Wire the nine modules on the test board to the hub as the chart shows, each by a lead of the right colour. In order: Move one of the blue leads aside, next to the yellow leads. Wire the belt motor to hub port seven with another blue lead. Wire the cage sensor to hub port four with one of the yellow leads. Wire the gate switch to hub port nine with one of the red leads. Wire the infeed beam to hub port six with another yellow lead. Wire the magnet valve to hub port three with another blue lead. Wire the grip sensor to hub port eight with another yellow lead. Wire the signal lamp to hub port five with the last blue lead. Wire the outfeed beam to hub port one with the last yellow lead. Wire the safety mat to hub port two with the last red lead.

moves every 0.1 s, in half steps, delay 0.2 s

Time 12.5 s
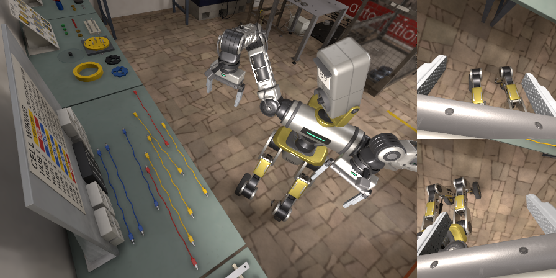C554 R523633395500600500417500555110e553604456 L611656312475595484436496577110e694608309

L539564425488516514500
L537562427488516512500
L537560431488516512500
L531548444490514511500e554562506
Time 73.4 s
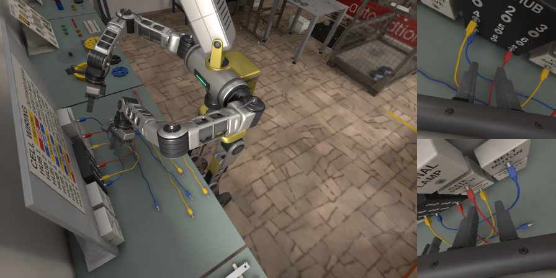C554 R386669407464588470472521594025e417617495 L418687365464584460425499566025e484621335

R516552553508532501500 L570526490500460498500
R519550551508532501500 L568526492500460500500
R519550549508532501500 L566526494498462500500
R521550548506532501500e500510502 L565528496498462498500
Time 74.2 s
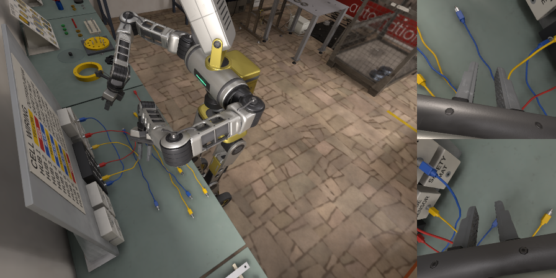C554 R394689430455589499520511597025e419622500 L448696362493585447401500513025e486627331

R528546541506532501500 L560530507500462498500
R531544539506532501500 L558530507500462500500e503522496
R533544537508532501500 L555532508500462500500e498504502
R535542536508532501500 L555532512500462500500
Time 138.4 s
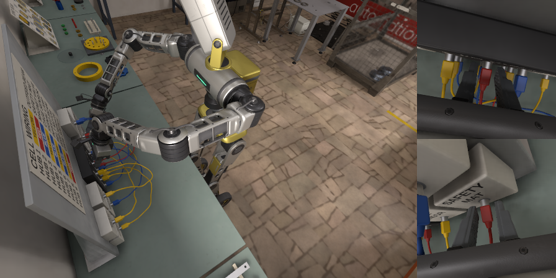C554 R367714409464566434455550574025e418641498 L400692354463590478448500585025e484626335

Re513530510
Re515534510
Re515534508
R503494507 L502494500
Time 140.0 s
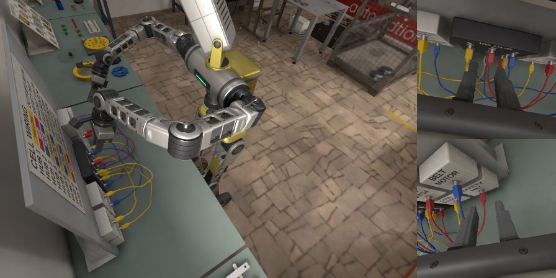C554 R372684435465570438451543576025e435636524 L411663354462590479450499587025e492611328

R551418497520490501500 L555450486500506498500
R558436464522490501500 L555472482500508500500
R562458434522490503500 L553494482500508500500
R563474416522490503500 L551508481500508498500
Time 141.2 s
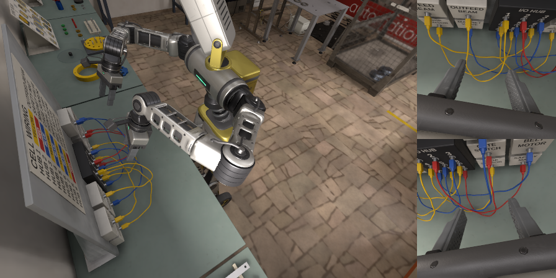C554 R408655404469590468433503574071e415629492 L443654344460590486465500594066e522607309

R507498491 L504502499500502498513
hold
R500500500 L500500500500500500500
L500500500
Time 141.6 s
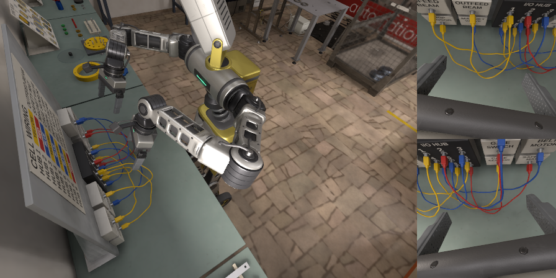C554 R412654399469591472431499573110e413627481 L446654343460591486467500594110e527607308

hold
hold
hold
hold
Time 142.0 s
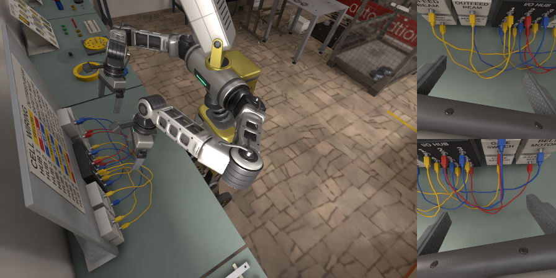C554 R412654399469591471431500573110e413627481 L446654343460591486467500594110e527607308

hold
hold
hold
hold
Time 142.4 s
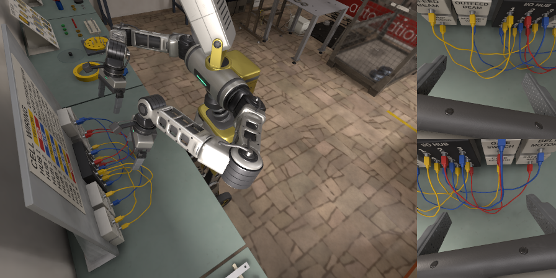C554 R412654399469591471431500573110e413627481 L446654343460591486467500594110e527607308

hold
hold
hold
hold
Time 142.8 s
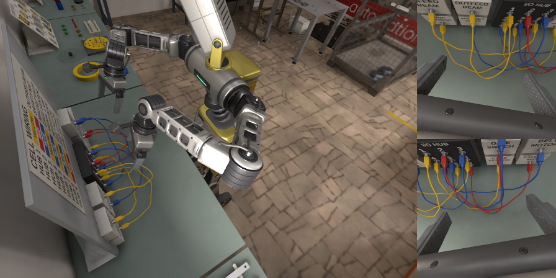C554 R412654399469591471431500573110e413627481 L446654343460591486467500594110e527607308

done
